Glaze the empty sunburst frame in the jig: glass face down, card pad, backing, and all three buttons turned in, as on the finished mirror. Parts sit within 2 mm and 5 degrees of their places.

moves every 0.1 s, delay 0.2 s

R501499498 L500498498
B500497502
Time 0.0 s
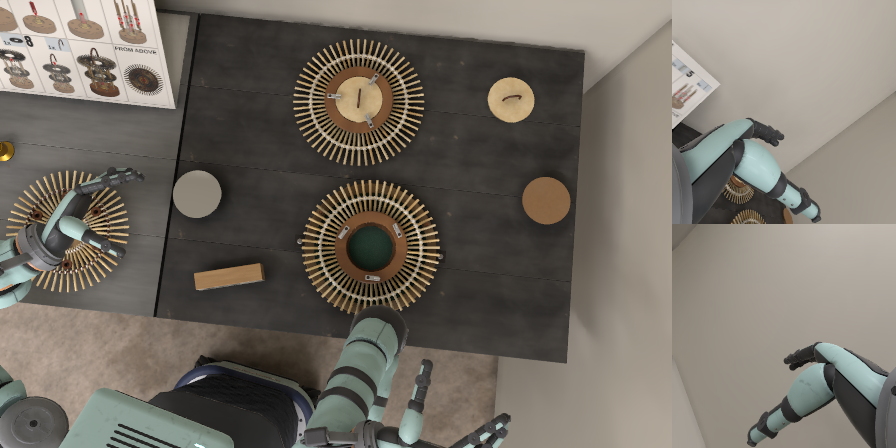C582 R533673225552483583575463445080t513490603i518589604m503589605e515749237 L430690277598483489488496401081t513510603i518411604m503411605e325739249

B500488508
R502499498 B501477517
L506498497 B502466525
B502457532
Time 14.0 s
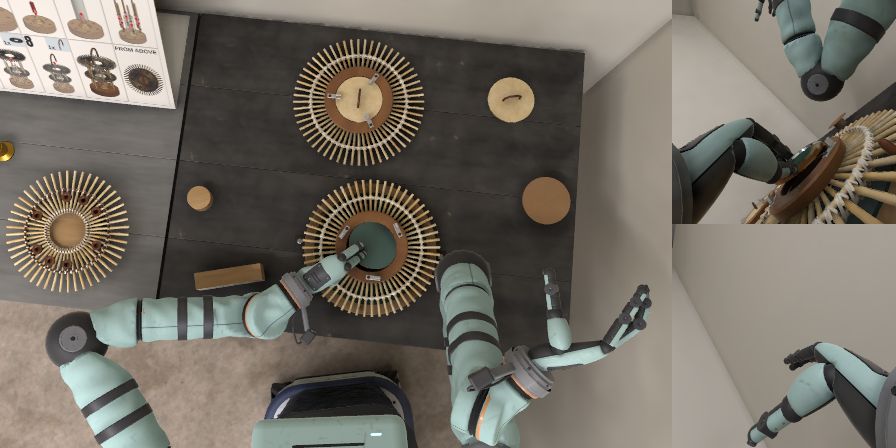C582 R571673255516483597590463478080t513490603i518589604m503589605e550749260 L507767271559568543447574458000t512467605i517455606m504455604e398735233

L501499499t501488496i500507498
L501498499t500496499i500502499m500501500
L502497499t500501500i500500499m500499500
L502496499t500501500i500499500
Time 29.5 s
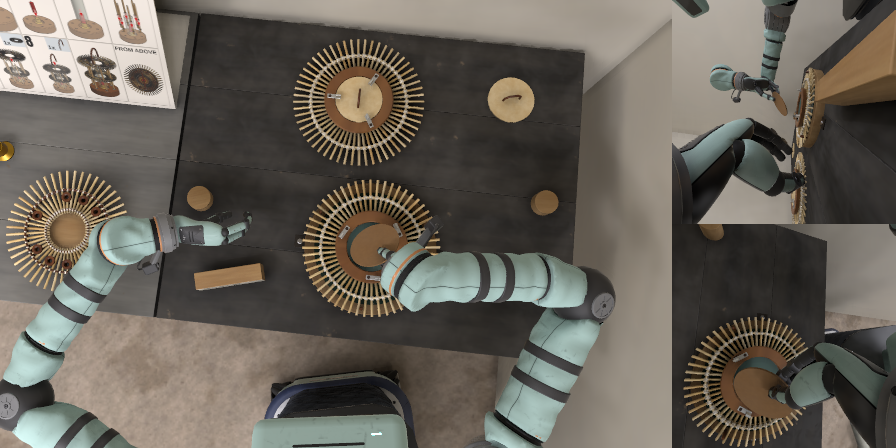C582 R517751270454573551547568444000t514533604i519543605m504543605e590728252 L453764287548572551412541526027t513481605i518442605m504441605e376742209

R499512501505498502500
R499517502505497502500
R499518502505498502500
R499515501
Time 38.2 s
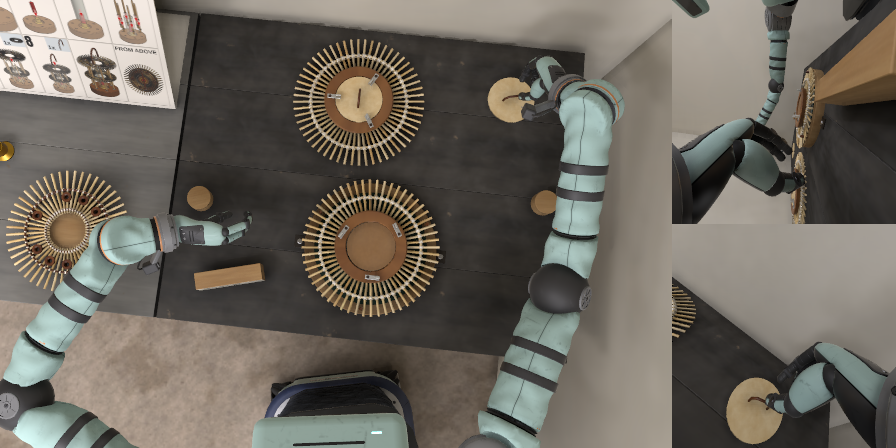C582 R582765349476597501507501600009t513524604i513555605m505536563e587743254 L453764287548572551412541526027t513481605i518442605m504441605e375742209

hold
hold
hold
hold
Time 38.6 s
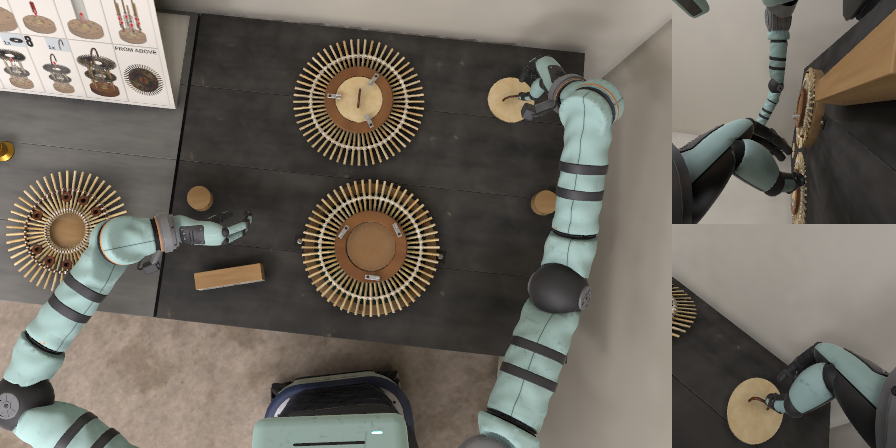C582 R582765349475597501506501600009t513524604i513555605m505536563e587743254 L453764287548572551412540526027t513481605i518442605m504441605e375742209

R499498496
hold
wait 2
R499507497
R500515497500499500500
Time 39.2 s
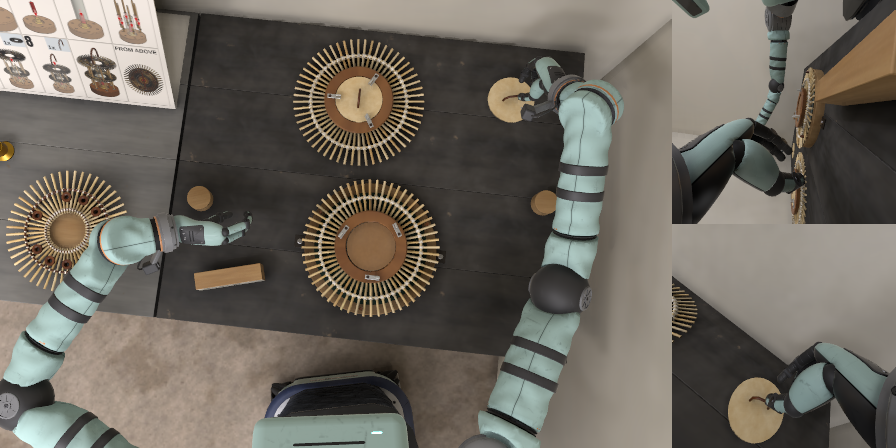C582 R581765348476597501506501600009t513524604i513555605m505536563e587744254 L453764287548572551412540526027t513481605i518442605m504441605e375742209

R500518498501499499500
R500519498
R500516498
R500511498
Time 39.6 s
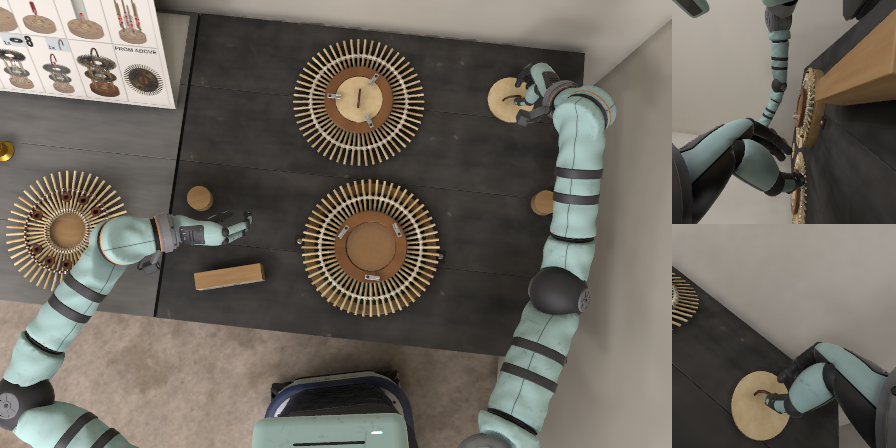C582 R581772348476597501506500600009t513524604i513555605m505536563e588748253 L453765287548572551412540526027t513481605i518442605m504441605e375742209

R500508497
R500506497
hold
hold
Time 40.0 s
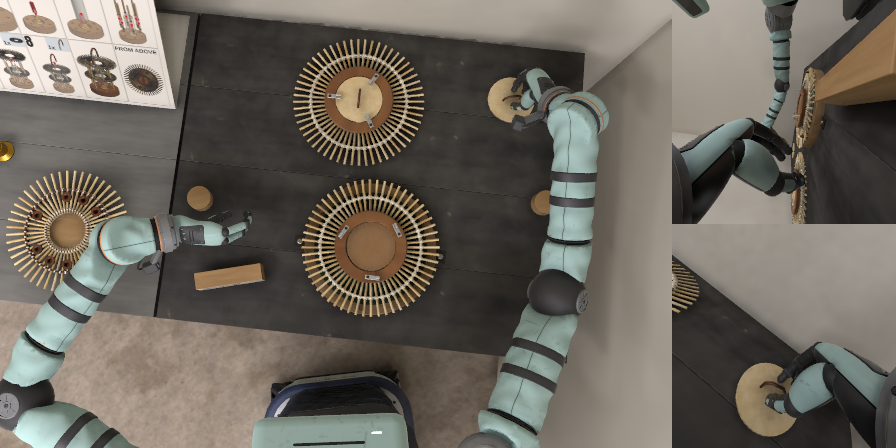C582 R582777348477597501506500600009t513524604i513555605m505536563e589752253 L453764287548572551412540526027t513481605i518442605m504441605e375742209

hold
R499498498t500505500i500496500
hold
Rt500505500
Rt500505500i501496500
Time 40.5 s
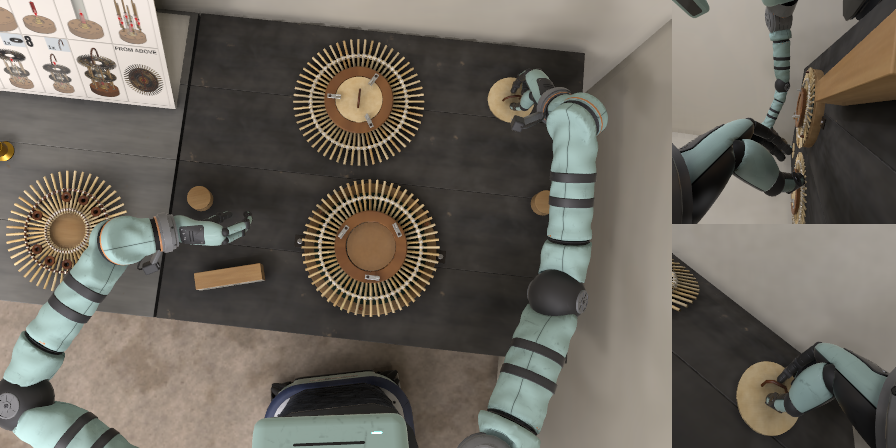C582 R581778348476597501506500600007t513525605i513554605m505536563e589752252 L453764287548572551412540526027t513481605i518442605m504441605e375742209

Rt500504500i501496500
Rt500504500i501496500
Rt500505500i500496500
Rt500505500i500496500
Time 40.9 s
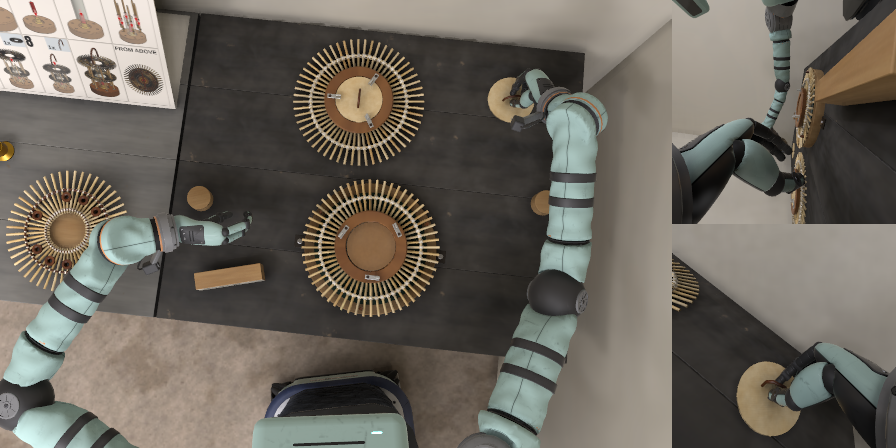C582 R581778348476597501506500600000t513531605i514549605m505536563e589752252 L453764287548572551412540526027t513481605i518442605m504441605e375742209

Ri500496500
Ri500496500
R500496498t500505498i501495498m500500499
R500493498t500508498i501493498m500500497
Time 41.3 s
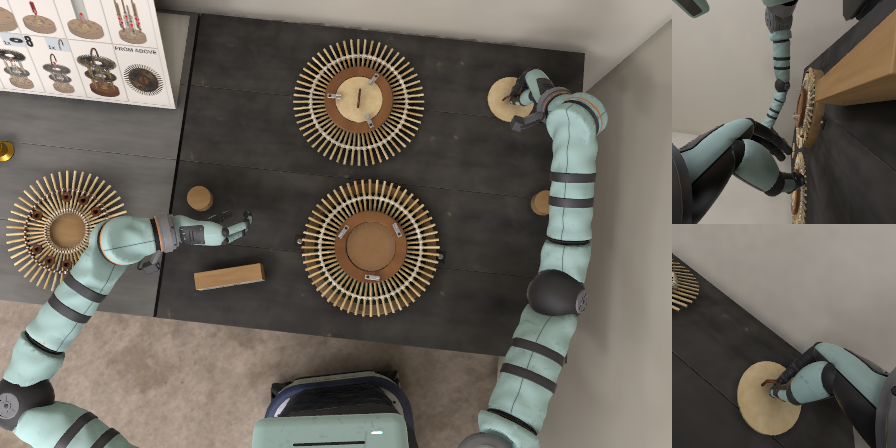C582 R581778348476597501506500600000t513535605i514545606m505536563e589752252 L453764287548572551412540526027t513481605i518442605m504441605e375742209

R500484497
R499473497m500500497
R499468498m500500497
R499470498
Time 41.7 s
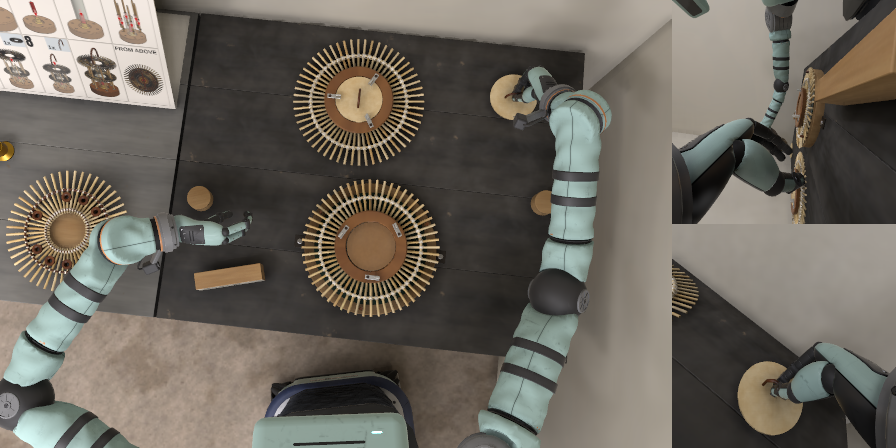C582 R582773348476597501506500600000t513536605i514545606m505536560e589751253 L453765287548572551412540526027t513481605i518442605m504441605e375742209

R500478497m500500498
hold
R500497498i501493498m500501499
hold
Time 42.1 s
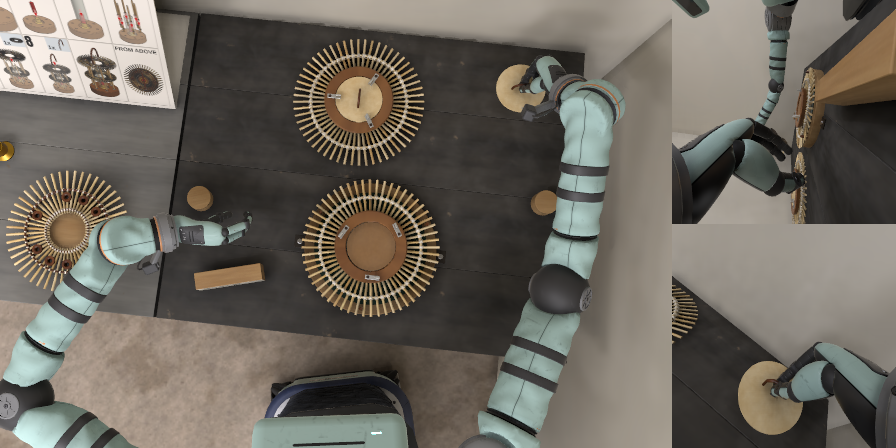C582 R582763348476597501506500600000t513536605i514545606m505536557e587743254 L453764287548572551412541526027t513481605i518442605m504441605e375742209

Rt500507498
Ri501492498m500500499
Rt501508498
R496498494
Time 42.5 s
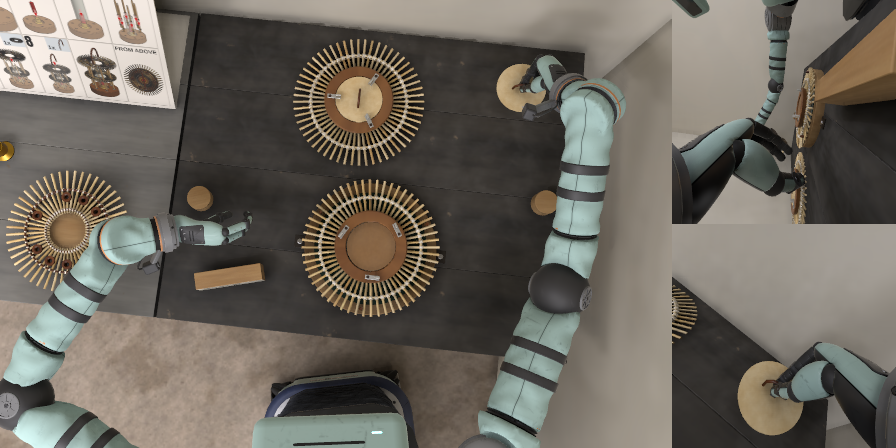C582 R582763348476597501506500600000t512536605i514544606m505537556e587743254 L453764287548572551412541526027t513481605i518442605m504441605e375742209

R491496488
R482493479500501500500
R472490467500503500500t501509497i501492497
R464489459500503501500e522516485
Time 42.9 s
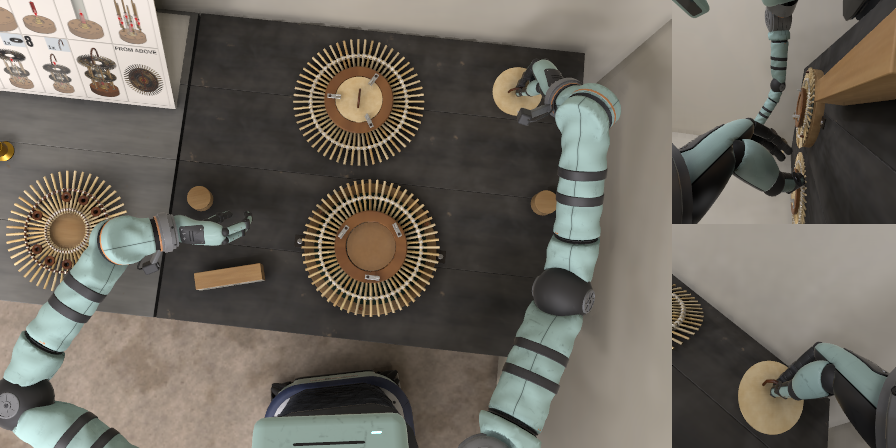C582 R579762345477597501506500600000t512536605i514544606m505537556e589746253 L453765287548572551412541526027t513481605i518442605m504441605e375742209

R460488455500503501500
R459490454499503501500
R459492454498503501500
R459495455498503501500
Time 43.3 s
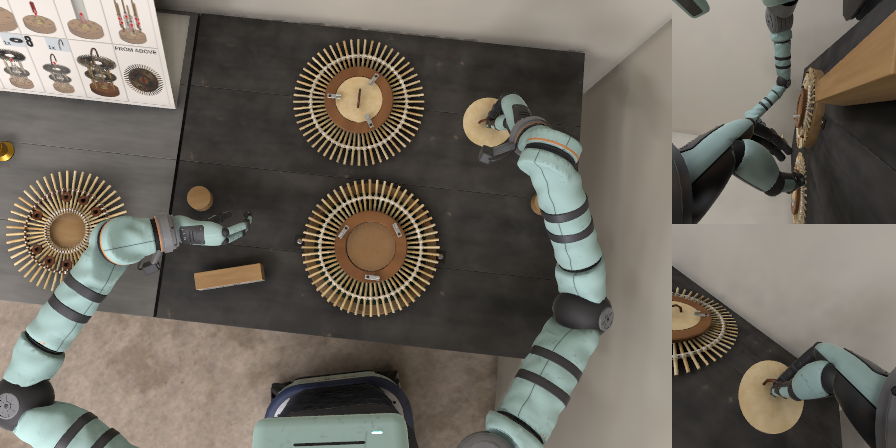C582 R563758328477597504512498599000t512537605i514544606m505537556e600753246 L453764287548572551412541526027t513481605i518442605m504441605e375742209

R459497455499504501500
R459498454499504501500
R458499454499503501500
R459501455499503500500
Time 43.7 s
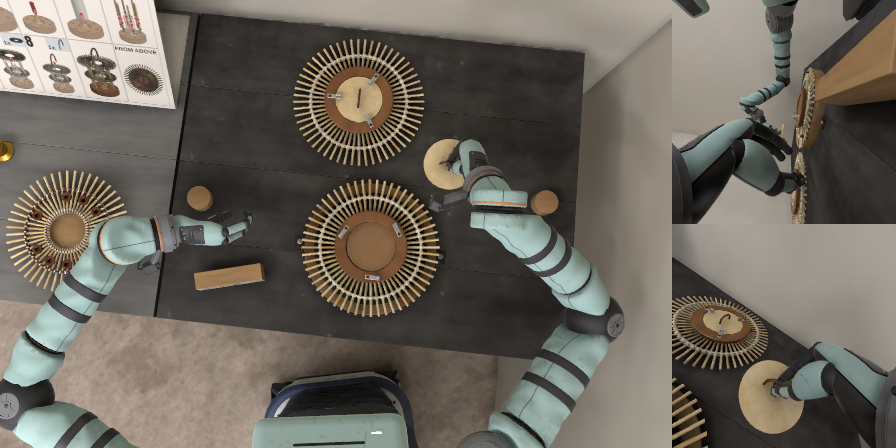C582 R542757305477597506518499598000t512537605i514544606m505537556e604750244 L453764287548572551412541526027t513481605i518442605m504441605e376742210

R459503455499504500500e484487513
R459504455499504501500e479485515
R460505456498503501500e475481517
R468504464498502500500e475482515
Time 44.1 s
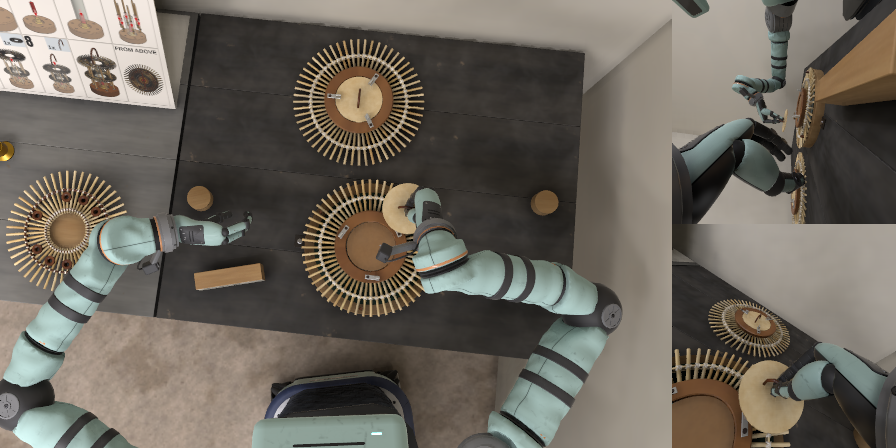C582 R524759286477597507524498597000t512537605i514544606m505537556e598743248 L453764287548572551412541526027t513481605i518442605m504441605e376742209

R479502476499502500500
R488500485
hold
R499498498
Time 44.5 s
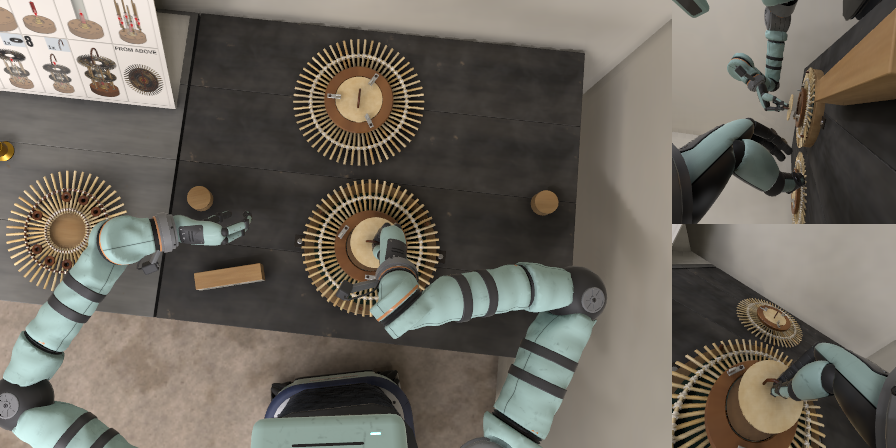C582 R514761275477597507527499596000t512537605i514544606m505537556e591736253 L453764287548572551412541526027t513481605i518442605m504441605e376742210

hold
hold
hold
hold
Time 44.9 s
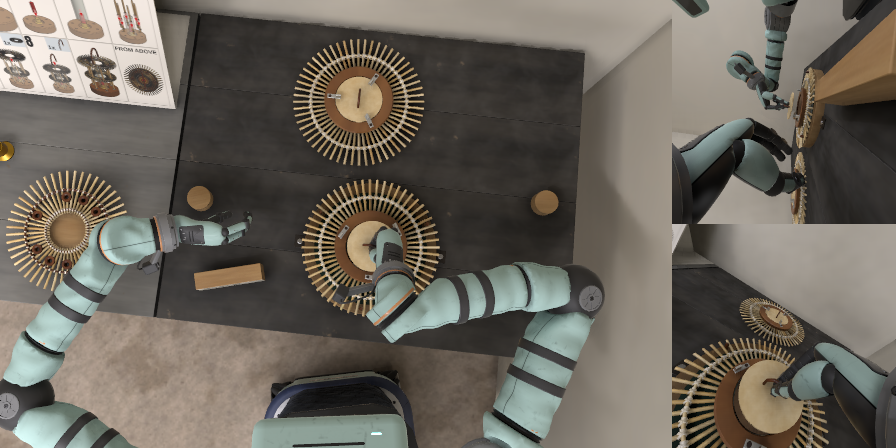C582 R513761274477597506527500596000t512537605i514544606m505537556e589735253 L453765287548572551412541526027t513481605i518442605m504441605e376742210

R501498499
R501498500
hold
hold
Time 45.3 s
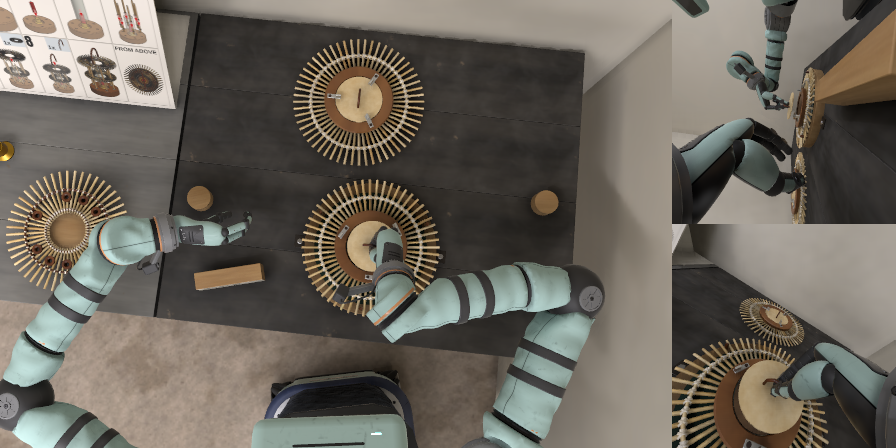C582 R513761274477597506527500596000t512537605i514544606m505537556e589735253 L453764287548572551412541526027t513481605i518442605m504441605e376742209

hold
R501503499500499500500
R500507500500498500500
R500509500500498500500
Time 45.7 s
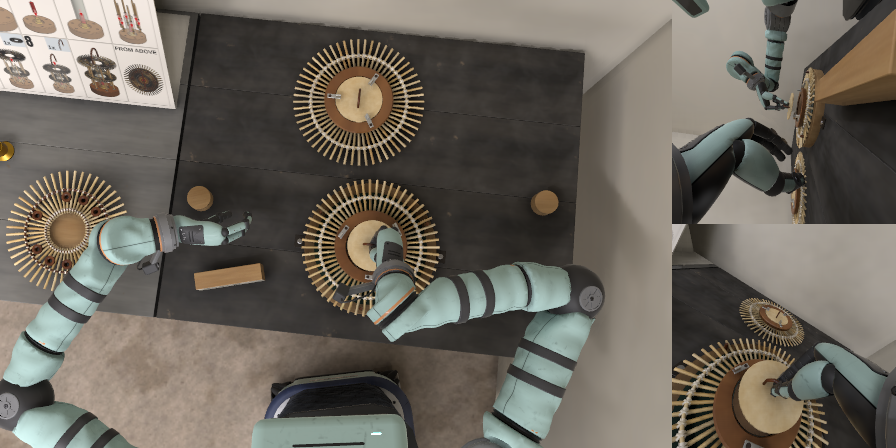C582 R513761275477597506527500596000t512537605i514544606m505537556e589735253 L453764287548572551412541526027t513481605i518442605m504441605e376742209

R500510499501498500500
R500509499
R500506499
R501505498
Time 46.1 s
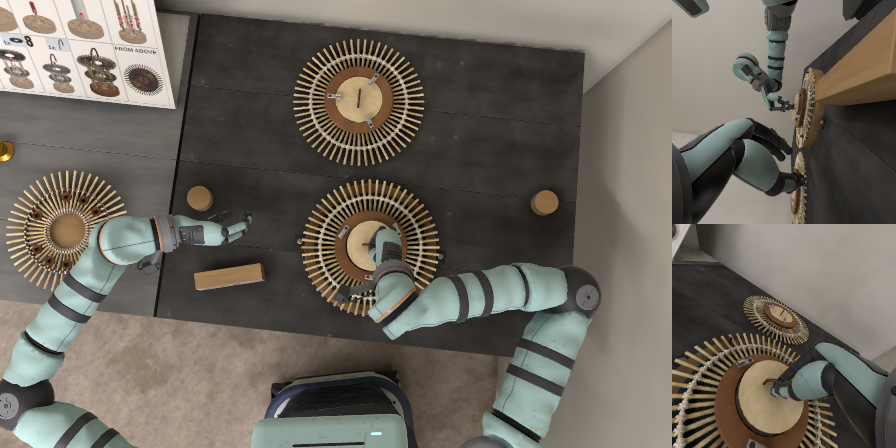C582 R513766275477597506524500597000t512537605i514544606m505537556e590740253 L453765287548572551412541526027t513481605i518442605m504441605e376742209

R501504498
R500501499
hold
hold
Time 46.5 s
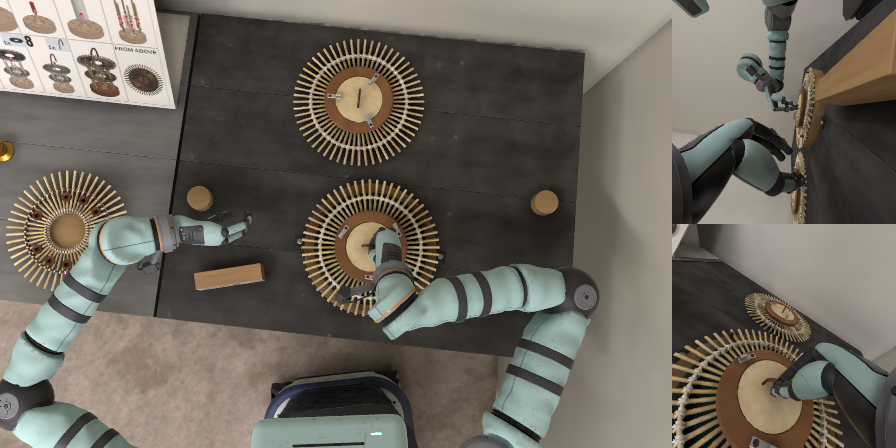C582 R513769275477597506524499597000t512537605i514544606m505537556e590743253 L453764287548572551412541526027t513481605i518442605m504441605e376742209

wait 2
Rt501505499i501495499
R501497499t500501500i500499500
Rt500499500i500501500
R500497499t500499500i500501500
R500497499t500498499i500502499
R500496498t500498499i499503499
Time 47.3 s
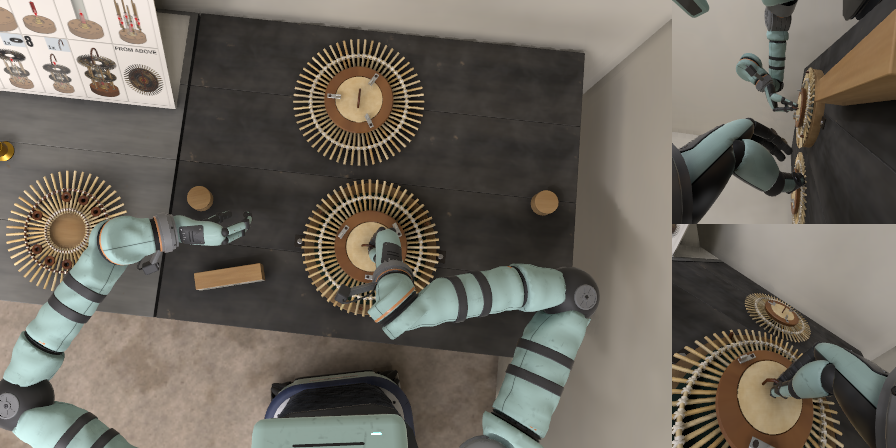C582 R513769275477597506524500597000t512535606i514546606m505537556e590742253 L453764287548572551412541526027t513481605i518442605m504441605e376742209

R500493498t500493499i499510499m500500502
R500489499t500488500i499514499m500500504e498500501
R501484499t500485500i499515500m500500504
R501479499t501489500i500509500m500500504
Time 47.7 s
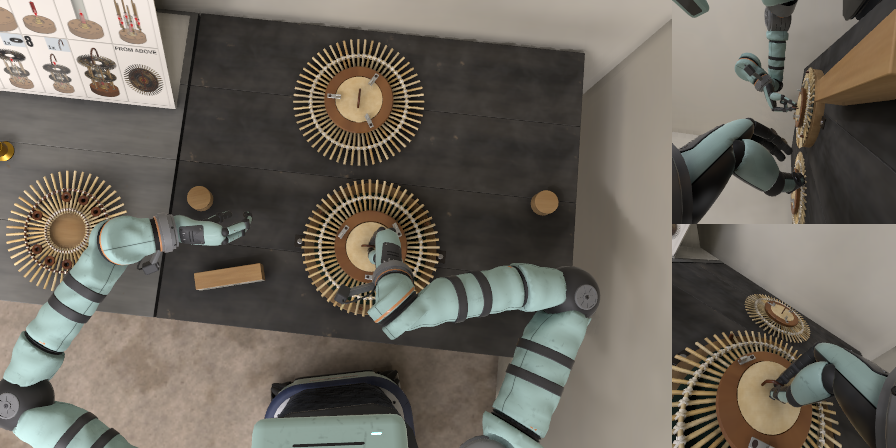C582 R513767275477597506524499597000t512532605i513547605m505537556e590741253 L453765287548572551412541526027t513481605i518442605m504441605e376742209

R500478499m500499503
R500481499m500500502
R501488499
Rm500500501
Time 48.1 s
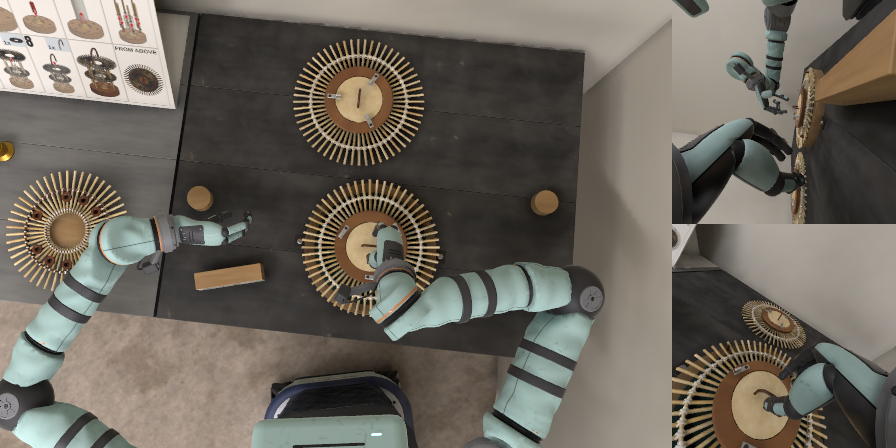C582 R513759275477597506524499597017t513519605i513561605m505537561e590735253 L453764287548572551412541526027t513481605i518442605m504441605e376742209

hold
hold
Li500498500m500501500
Lt500507501i499491501m500507497
Lt499517501i497480501m501518482
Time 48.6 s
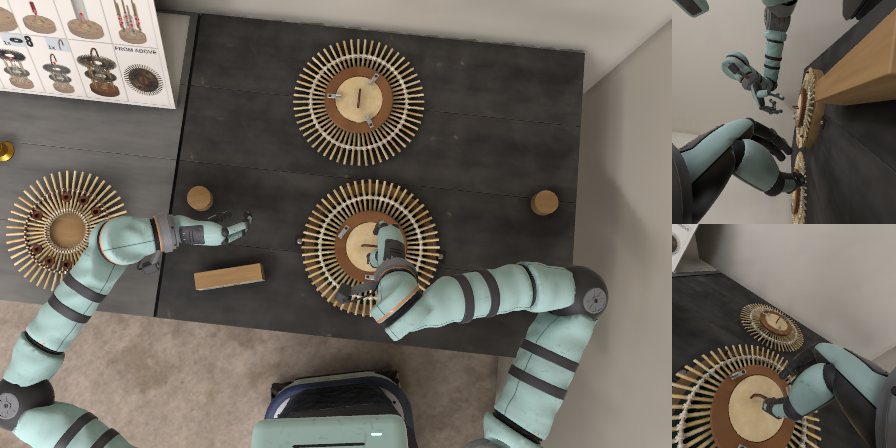C582 R513757275477597506524500597018t513518605i513561605m505536562e590733253 L453765287548572551412541526027t513481605i518442605m504441605e376742209

Lt500525500i496474499m501520469
Lt500524498i496479497m500514465
Li498488497m500504478
Li498496498m501502490
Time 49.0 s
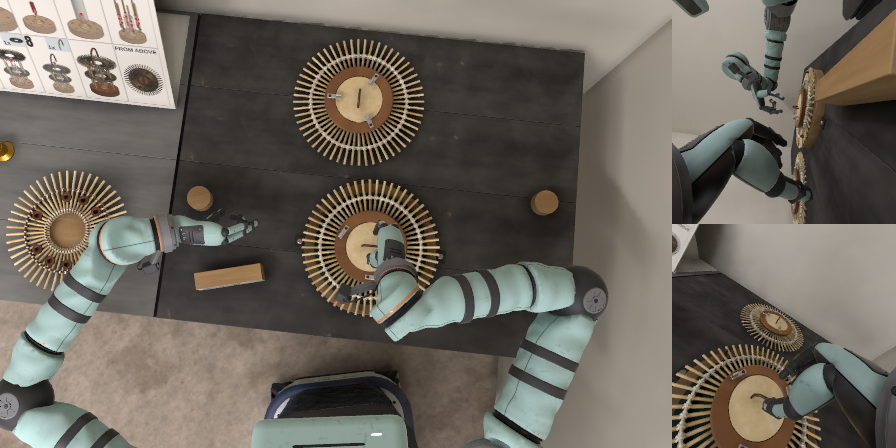C582 R513757275477597506524499597018t513518605i513561605m505536562e590733253 L453764287548572551412541526048t513500606i515418606m504461581e376742209

Li499498499m501501495
hold
hold
hold
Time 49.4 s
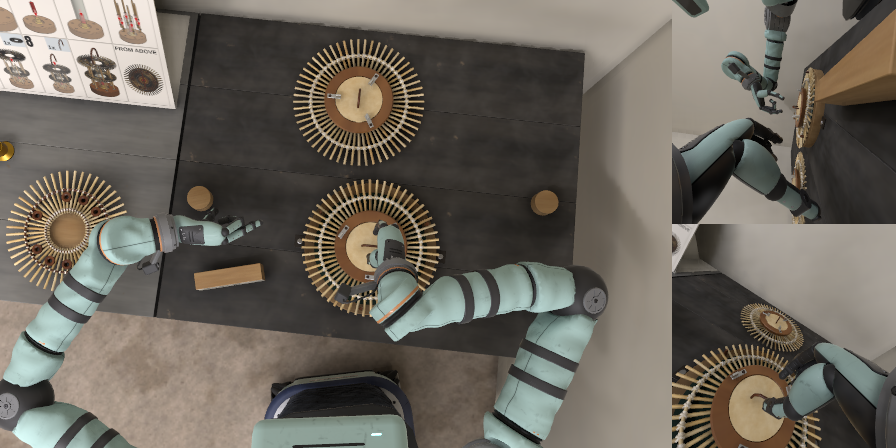C582 R513757275477597506524499597018t513518605i513561605m505536562e590733253 L453764287548572551412541526059t513510603i513414605m505464564e376742209

hold
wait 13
R504497505499503501500 L503496500501501503500t500496501i500501500
R509496514499506503500 L507493500502503506500i500502501
R518494527498511505500e508512497 L515489501504506511500
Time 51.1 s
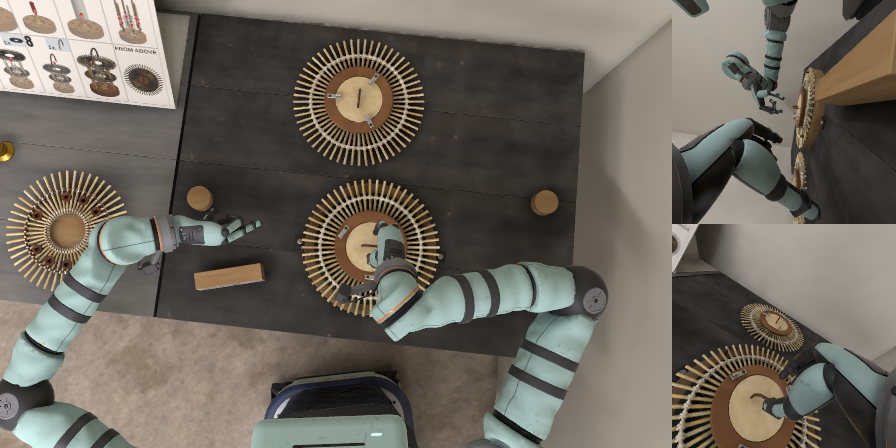C582 R514757276477597506526500597018t513518605i513561605m505536562e590733253 L453764287547572551412539527059t513510603i513414605m505464563e376741210

R526492538498515507500 L522486502505508516500
R531491543498518509500 L528484503506509518500
R533491544498520509500 L532483502506510519500
R535492543498521509500 L534484501506510521500
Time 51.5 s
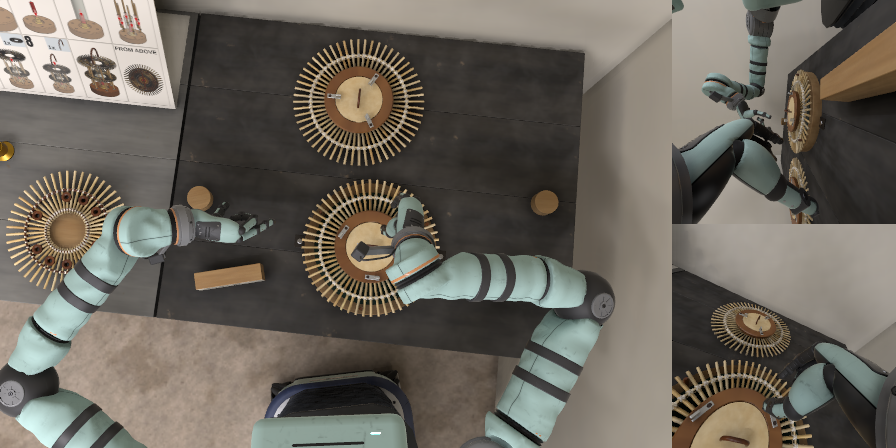C582 R523754292468594508545508589018t513518605i513561605m505536562e595736250 L461759289537577551409517539055t513507604i513415605m505464563e382733219

R536493542497522509500e502507499 L536486500507510521500
R538494540497522510500 L538488499507511521500
R540495538498522510500 L537490498507511522500
R541495535498522509500 L534494497508511521500
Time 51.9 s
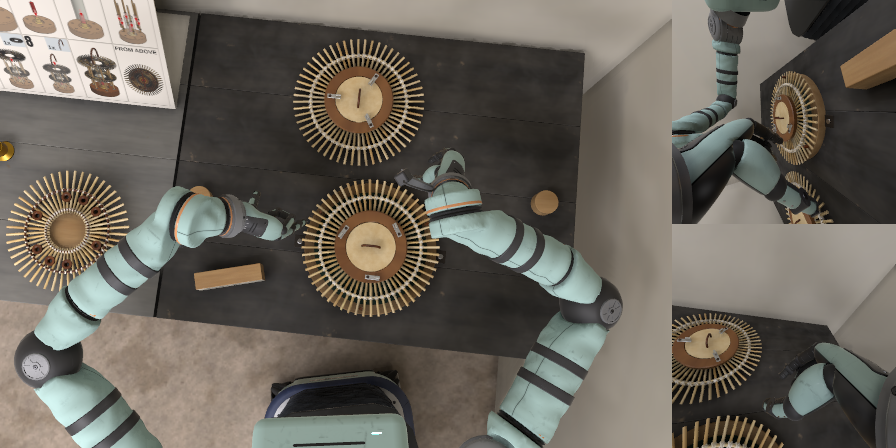C582 R539751311458590514569521569018t513518605i513561605m505536562e597738249 L477754289520581554417484554055t513507604i513415605m505464563e398721230

R538496531498521509500 L528497496507510520500
R529497522499516507500 L518499496505507515500
R518497512500511504500 L509500497503505509500
R508497505 L503499498502503504500
